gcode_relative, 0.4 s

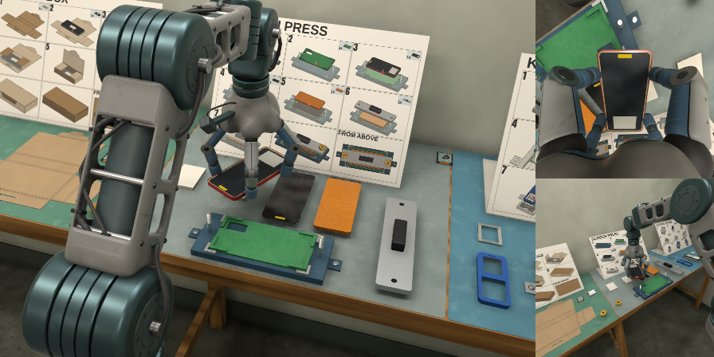R 651 168 90, 0 0 -100, 81 58 0, 104, tips 0 -61 157, 62 0 157, 0 61 157, -62 0 157. Camera 21 -275 647, 67 43 -60, 55 -83 2

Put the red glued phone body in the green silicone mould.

G91 G1 X-12.9 Y-18.0 Z1.0 A-0.3 B0.1 C-10.1 S88.8
